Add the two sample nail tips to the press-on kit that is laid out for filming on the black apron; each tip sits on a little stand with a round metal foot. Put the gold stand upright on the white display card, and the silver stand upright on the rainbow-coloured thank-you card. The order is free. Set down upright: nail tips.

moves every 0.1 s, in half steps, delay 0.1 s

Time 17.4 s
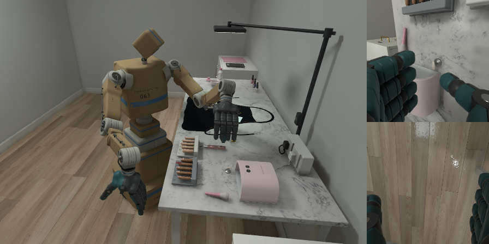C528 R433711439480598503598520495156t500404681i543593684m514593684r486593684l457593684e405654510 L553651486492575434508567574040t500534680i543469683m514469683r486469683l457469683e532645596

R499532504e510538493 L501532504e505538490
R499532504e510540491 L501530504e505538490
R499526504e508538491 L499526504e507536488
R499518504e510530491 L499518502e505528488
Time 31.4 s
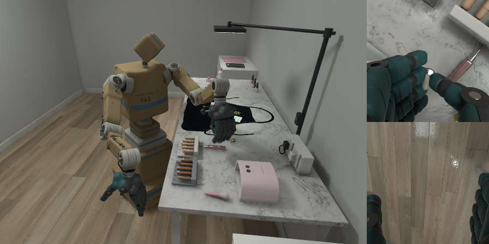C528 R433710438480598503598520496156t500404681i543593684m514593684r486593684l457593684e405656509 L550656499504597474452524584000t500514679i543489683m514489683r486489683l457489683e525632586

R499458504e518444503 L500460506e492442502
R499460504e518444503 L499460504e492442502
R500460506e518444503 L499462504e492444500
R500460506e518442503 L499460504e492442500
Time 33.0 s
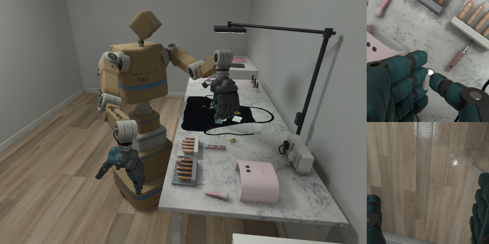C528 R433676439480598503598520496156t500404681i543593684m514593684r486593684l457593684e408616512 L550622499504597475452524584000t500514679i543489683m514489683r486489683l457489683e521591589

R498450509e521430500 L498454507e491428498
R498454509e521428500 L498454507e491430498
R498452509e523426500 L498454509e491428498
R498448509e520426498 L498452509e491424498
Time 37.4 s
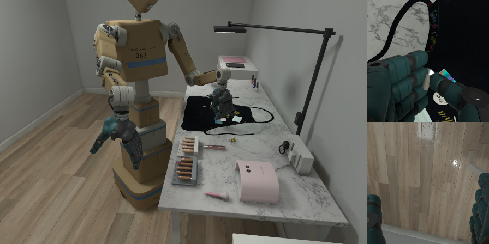C528 R433643439480598504598521496156t500404681i543593684m514593684r486593684l457593684e412572513 L562666585500600494432504574000t500514679i543489683m514489683r486489683l457489683e519625655

L509540558
L503526530502498501500
hold
hold
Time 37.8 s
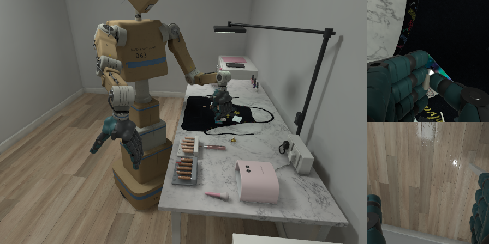C528 R433642439480598504598521496156t500404681i543593684m514593684r486593684l457593684e412572513 L564674597498600497431501572000t500514679i543489683m514489683r486489683l457489683e519627666

hold
R497494509
hold
L500496500
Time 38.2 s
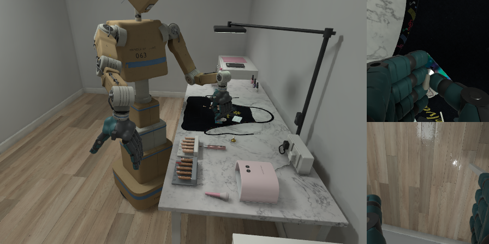C528 R433642439480598504598521496156t500404681i543593684m514593684r486593684l457593684e412571513 L564674597498600497430501572000t500514679i543489683m514489683r486489683l457489683e519627666

hold
hold
R497496509
hold
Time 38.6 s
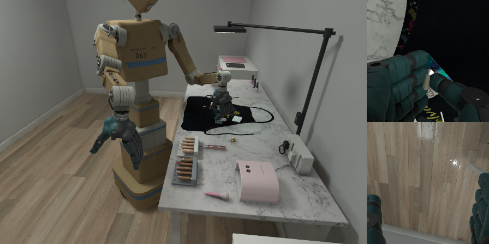C528 R433643439480598504598521496156t500404681i543593684m514593684r486593684l457593684e413571513 L564674597498600497430501572000t500514679i543489683m514489683r486489683l457489683e519627665

R497494511
L497502503
L492512502
L492518502
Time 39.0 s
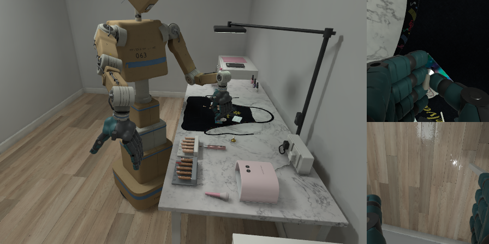C528 R433643438480598504598521496156t500404681i543593684m514593684r486593684l457593684e413570513 L564674597498600497430501572000t500514679i543489683m514489683r486489683l457489683e519627665

L495518504
L497512503
L499504502
L501498502498500499500
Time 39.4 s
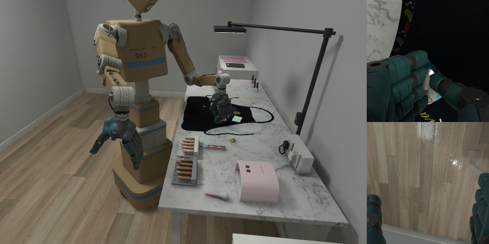C528 R433643438480598504598521496156t500404681i543593684m514593684r486593684l457593684e413570513 L563678597498600497431501572000t500514679i543489683m514489683r486489683l457489683e516628665

hold
hold
Lt500495498i500502499m500504498r500503498l500502499
L499498502t500501500i500501500m500501500r500501500l500501500
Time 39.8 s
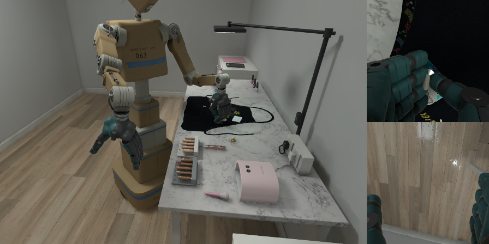C528 R433643438480598504598521496156t500404681i543593684m514593684r486593684l457593684e413570513 L563678597499600496431502572000t500514679i543489683m514489683r486489683l457489683e516628666

Li500499500m500499500r500499500l500499500
Lt500502500i500498500m500498500r500498500l500498500
Lt500502500i500497500m500497500r500497500l500497500
R497494509 Lt500503500i500497500m500497500r500497500l500497500
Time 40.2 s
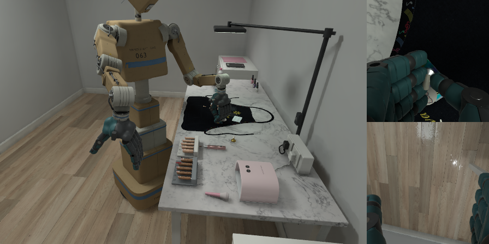C528 R433643438480598504598521496156t500404681i543593684m514593684r486593684l457593684e413570513 L563678597499600496431502572003t500517680i543487683m514487683r486487683l457487683e516628666

Lt500510500i500491500m500490500r500491500l500491500
Lt500511500i500489500m500488500r500489500l500489500
hold
Lm500495500
